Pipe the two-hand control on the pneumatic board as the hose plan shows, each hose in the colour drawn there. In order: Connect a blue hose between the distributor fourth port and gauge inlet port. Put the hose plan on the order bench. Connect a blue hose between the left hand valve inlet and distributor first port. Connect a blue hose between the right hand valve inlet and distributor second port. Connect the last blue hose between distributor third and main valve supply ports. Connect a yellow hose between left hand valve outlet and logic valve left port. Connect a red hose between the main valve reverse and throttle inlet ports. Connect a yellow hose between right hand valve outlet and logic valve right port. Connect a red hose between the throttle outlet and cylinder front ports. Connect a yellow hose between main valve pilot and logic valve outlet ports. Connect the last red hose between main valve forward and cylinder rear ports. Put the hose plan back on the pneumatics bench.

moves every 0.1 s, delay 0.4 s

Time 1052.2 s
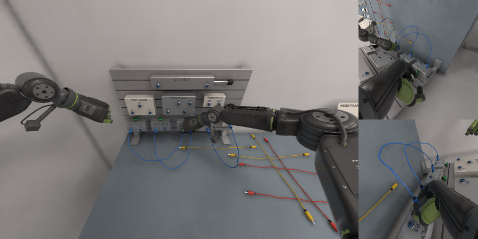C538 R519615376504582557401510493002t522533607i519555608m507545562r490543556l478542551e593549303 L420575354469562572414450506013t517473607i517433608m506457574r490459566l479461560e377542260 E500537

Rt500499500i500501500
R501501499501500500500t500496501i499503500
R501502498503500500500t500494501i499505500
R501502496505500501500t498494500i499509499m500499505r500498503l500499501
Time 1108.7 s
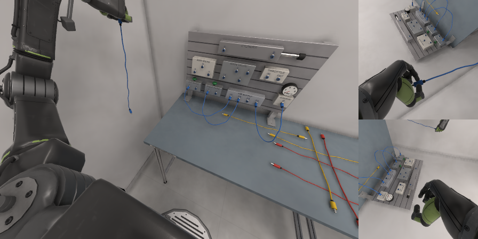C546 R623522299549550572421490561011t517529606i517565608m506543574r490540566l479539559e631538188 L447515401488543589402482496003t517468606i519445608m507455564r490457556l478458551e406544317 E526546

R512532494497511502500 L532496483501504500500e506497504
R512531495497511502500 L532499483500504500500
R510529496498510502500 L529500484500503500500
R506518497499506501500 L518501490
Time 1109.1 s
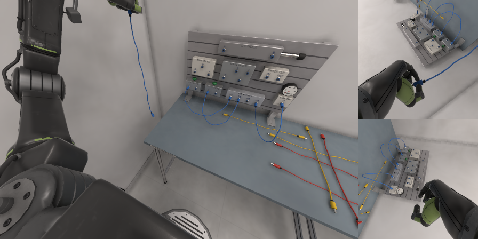C546 R629538296558555560434490574011t517529606i517565608m506543574r490540566l479539559e630544184 L462507396499538593402482506003t517468606i519445608m507455564r490457556l478458551e410542320 E526546

L506500495
hold
R498498499 L497499499500501499500
hold
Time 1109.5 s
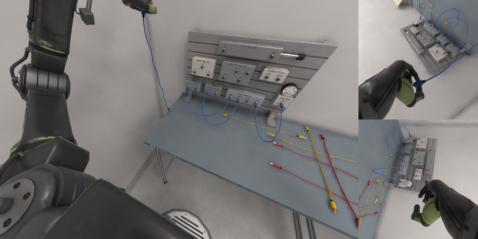C546 R634552294565558549446490584011t517529606i517565608m506543574r490540566l479539559e630548182 L475507389503537593402481511003t517468606i519445608m507455564r490457556l478458551e413541322 E526546

hold
L500499499
hold
R500499499 L500499498
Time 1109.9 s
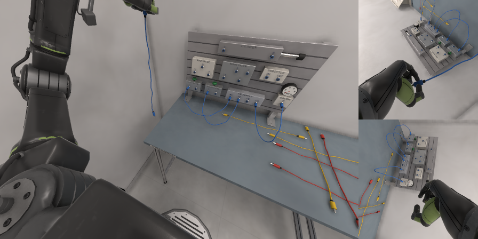C546 R634552294565558548446491584011t517529606i517565608m506543574r490540566l479539559e630548181 L476507389504537593402482511003t517468606i519445608m507455564r490457556l478458551e413541322 E526546

hold
hold
hold
R505512498499504501500 L513499492500501500500
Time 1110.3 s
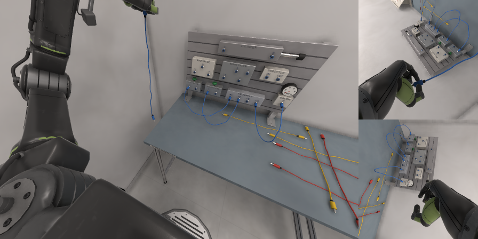C546 R634552294565559548446491584011t517529606i517565608m506543574r490540566l479539559e630548181 L476507389504537593402482511003t517468606i519445608m507455564r490457556l478458551e413541322 E526546

R510526497498509503500t500499500i500501500 L527499485500502500500
R512533496497511503500 L534499482500503501500
R512531495497511502500 L534499482500503501500
R511531495498510502500 L533499482500503500500
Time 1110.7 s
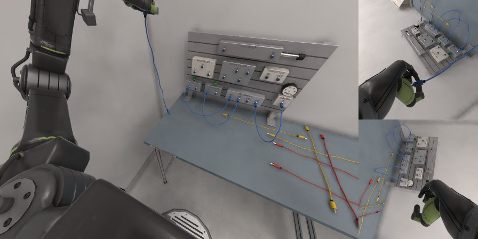C546 R634552294566559548447491584011t517529606i517565608m506543574r490540566l479539559e630548181 L476507389504538593402482511003t517468606i519445608m507455564r490457556l478458551e413541322 E526546

R511530495498510502500 L531499482500504499500t501499499e513494505
R511531495498511503500 L531500482500504499500
R512531495498511503500e502498505 L531500482500503500500
R512531496497511502500 L531499483500503500500
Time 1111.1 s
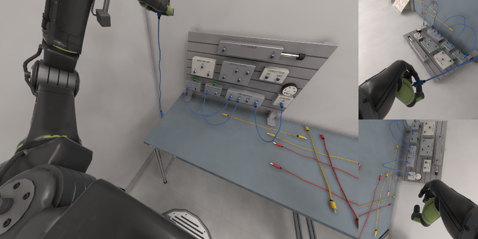C546 R639565293569563536459493591012t517528606i517566608m506544574r490540566l479539559e629549181 L489508383507538592403481515003t517468606i519445608m507455564r490457556l478458551e418540325 E526546

R512531496497510502500 L531499483500504500500
R512532495497510502500 L531501484500504500500
R512530495498510502500 L531499483501503500500
R510528495498510502500 L530499482501503500500
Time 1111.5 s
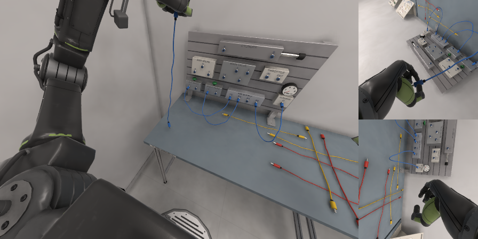C546 R645580290571567521476494597012t517528606i517566608m506544574r490540566l479539559e630551182 L505508375512538592404482520003t518468606i519445608m507455564r490457556l478458551e425537328 E526546

R509525495498509502500 L530499482500504500500t500497499i501505498
R507519497499507501500 L531499483500504499500
R505512498499504501500 L532500483500503499500
R501504499499502500500 L531500483500503500500
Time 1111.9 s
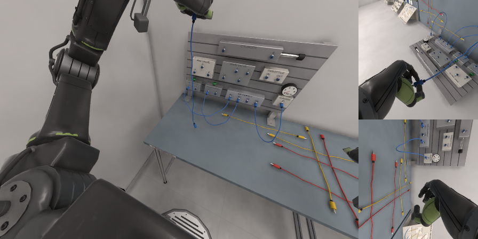C546 R650593288571569509490498599012t517528606i517566608m506544574r490540566l479539559e631550185 L517508369516538591405482524003t518469606i519445608m507455564r490457556l478458551e433535330 E526546

R499500499 L531500484
L531500483500502500500
L531501482500502500500
L530500483500502499500
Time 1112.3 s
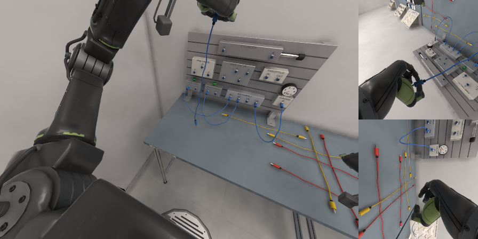C546 R654602287570571500500500600012t517528606i517566608m506544574r490540566l479539559e632550189 L533509361521538590406482529002t518467607i519445608m507455564r490457556l478458551e443533332 E526546

L530500483500502499500
L530500483501503500500
L531500482
L531500482500502500500
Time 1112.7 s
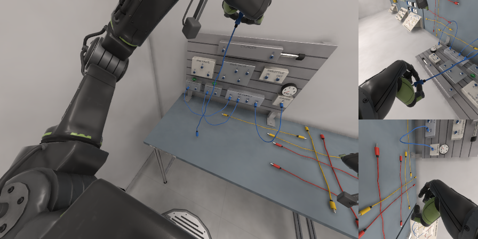C546 R654603287570571499501500600012t517528606i517566608m506544574r490540566l479539559e632550190 L547509354523538589407482532002t518467607i519445608m507455564r490457556l478458551e454530333 E526546

L531500483500502499500
L530499483500502499500e525493491
Re500497501 L530499483500503500500e513495493
L530500483e527494489
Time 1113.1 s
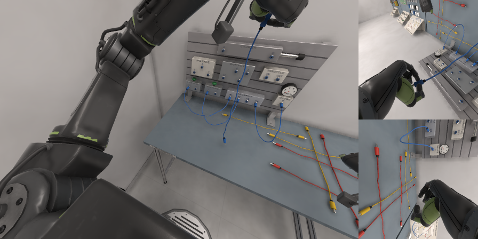C546 R654603287570571499501500600012t517528606i517566608m506544574r490540566l479539559e632550190 L560510347526538589408481535002t518467607i519445608m507455564r490457556l478458551e466527331 E526546

L530500483500502500500
L531501483500502500500
L530500483501502499500
L528499484501502499500
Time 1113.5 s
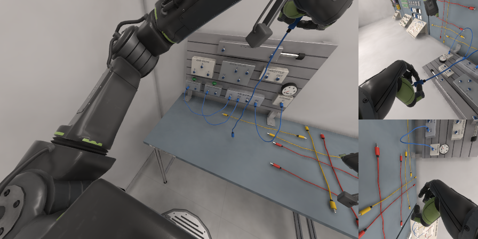C546 R653602287570571499501500600012t517528606i517566608m506544574r490540566l479539559e632550190 L575510340529538588409482538002t518467607i519445608m507455564r490457556l478458551e476523328 E526546

L524499486500502499500e519493485
L517500489500502500500
L510499492i500506496e508492491
L504499496i500506497
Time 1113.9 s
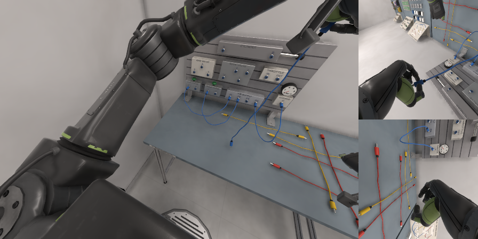C546 R653602287570571499501500600012t517528606i517566608m506544574r490540566l479539559e631549190 L589510333531538587410482540002t518467607i519445608m507455564r490457556l478458551e489522322 E526546

hold
Lt499498498
L498499499
hold
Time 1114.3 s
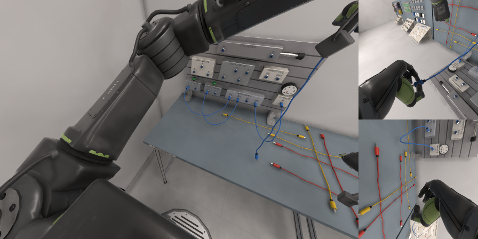C546 R653602287570571499501500600012t517528606i517566608m506544574r490540566l479539559e631549190 L597510329533538587411481542002t518468607i519445608m507455564r490457556l478458551e494519318 E526546

hold
R498498499 L497498499
R497498499 L496498499
hold
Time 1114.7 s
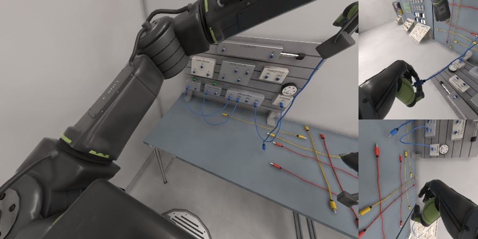C546 R653602287570571499501500600012t517528606i517566608m506544574r490540566l479539559e631549190 L597511329533538587411482542002t518468607i519445608m507455564r490457556l478458551e495518317 E526546

R498498500
hold
hold
E493499
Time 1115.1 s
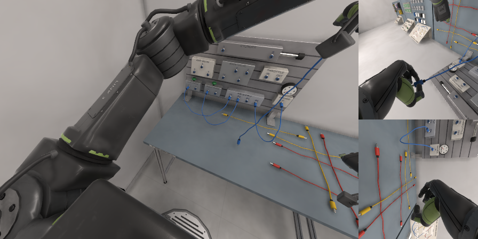C546 R653602287570571499501500600012t517528606i517566608m506544574r490540566l479539559e631549190 L597510329533538587411482542002t518468607i519445608m507455564r490457556l478458551e494518317 E526546

E471494
E440487
E416481
E410480
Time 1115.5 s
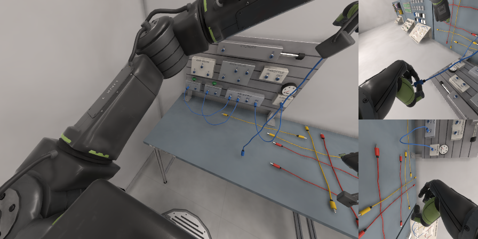C546 R653602287570571499501500600012t517528606i517566608m506544574r490540566l479539559e631549190 L597510329533538587411482542002t518468607i519445608m507455564r490457556l478458551e494518317 E526546

E427484
hold
hold
hold
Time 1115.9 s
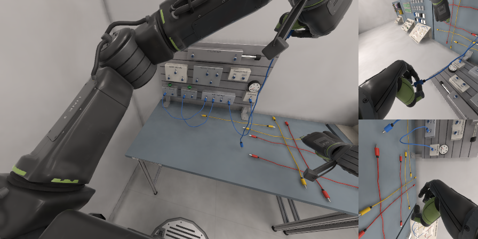C543 R634603321568571517476500597012t517528606i517566608m506544574r490540566l479539559e637550222 L569512348511538592404482519002t518468607i519445608m507455564r490457556l478458551e473519312 E512543

hold
hold
hold
hold
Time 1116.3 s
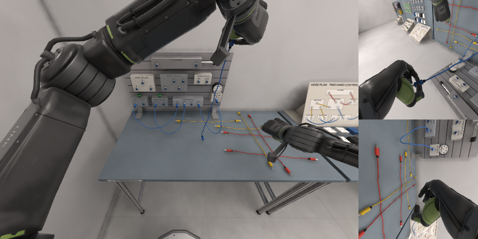C541 R613604344564571530458500591012t517528606i517566608m506544574r490540566l479539559e636551248 L544513358492538592402482499002t518468607i519445608m507455564r490457556l478458551e457520303 E500540

hold
hold
hold
hold
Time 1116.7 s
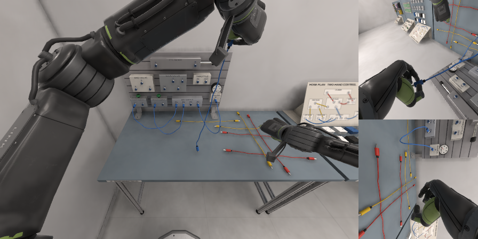C541 R613604345564571530457500590012t517528606i517566608m506544574r490540566l479539559e636551248 L544513358492538592402482499002t518468607i519445608m507455564r490457556l478458551e457520303 E500540

hold
hold
hold
hold
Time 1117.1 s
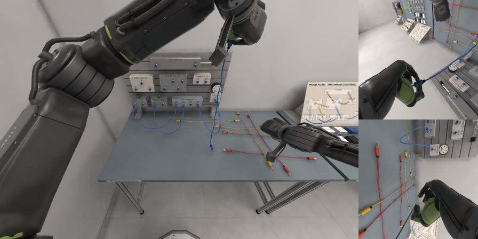C541 R613604345564571530457500590012t517528606i517566608m506544574r490540566l479539559e636551248 L544513358492538592402482499002t518468607i519445608m507455564r490457556l478458551e457520303 E500540

hold
hold
hold
hold
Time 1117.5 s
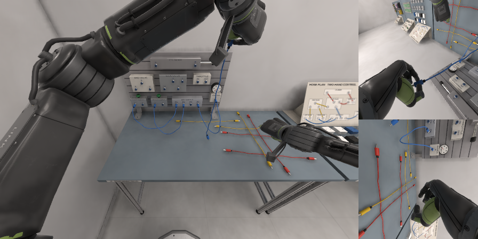C541 R613604345564571530457500590012t517528606i517566608m506544574r490540566l479539559e636551248 L544513358492538592402482499002t518468607i519445608m507455564r490457556l478458551e457520303 E500540

hold
hold
hold
hold
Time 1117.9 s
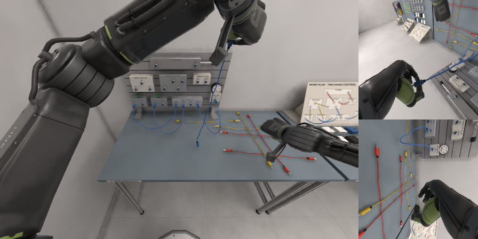C541 R613604345564571530457500590012t517528606i517566608m506544574r490540566l479539559e636551248 L544513358492538592402482499002t518468607i519445608m507455564r490457556l478458551e457520303 E500540

hold
hold
hold
hold
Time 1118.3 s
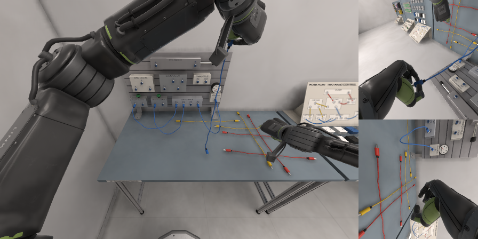C541 R613604345564571530457500590012t517528606i517566608m506544574r490540566l479539559e636551248 L544513358492538592402482499002t518468607i519445608m507455564r490457556l478458551e457520303 E500540

hold
hold
hold
hold
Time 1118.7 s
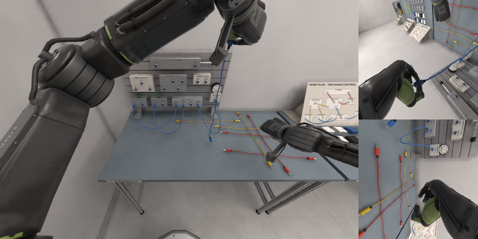C541 R613604345564571530457500590012t517528606i517566608m506544574r490540566l479539559e636551248 L544513358492538592402482499002t518468607i519445608m507455564r490457556l478458551e457520303 E500540

hold
hold
hold
hold
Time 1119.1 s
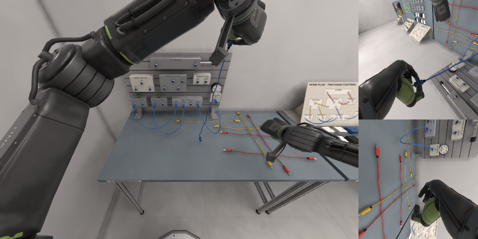C541 R613604345564571530457500590012t517528606i517566608m506544574r490540566l479539559e636551248 L544513358492538592402482499002t518468607i519445608m507455564r490457556l478458551e457520303 E500540

hold
L502505496499499499500e502496498
L507512494497498499500e503492496
L511519492496497498500e507490494
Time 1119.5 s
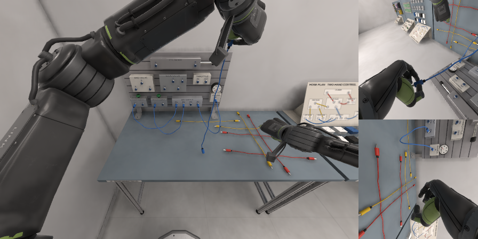C541 R613604345564571530457500590012t517528606i517566608m506544574r490540566l479539559e636551248 L544513358492538592402482499002t518468607i519445608m507455564r490457556l478458551e457520303 E500540

L514524490495496498500e509489493
L512527490494495497500e509489492
L504526491494493497500t498498498i501507496
L486523494494492497500i501506496e493500501
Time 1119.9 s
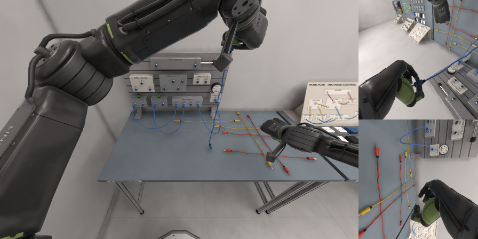C541 R613604345564571530457500590012t517528606i517566608m506544574r490540566l479539559e636551248 L546516357491540591402483498002t518468607i519445608m507455564r490457556l478458551e457519302 E500540

L471518496495492497500i501507496
L462515498495491497500
R498499499500500500500 L462515498495490498500t499497498m500500499
L464514498496490498500t500496497i502508495
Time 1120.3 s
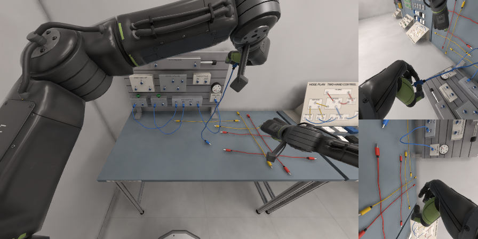C541 R613604345564571530457500590012t517528606i517566608m506544574r490540566l479539559e635551248 L549528353484548586402486490002t517468607i519445608m507455564r490457556l478458551e459515300 E500540

L465514497496491498500t500495497i502509495
L464515498495491498500t500494496i502510494
L463515499495491498500t500493496i502511493e476504499
L462515499496490498500
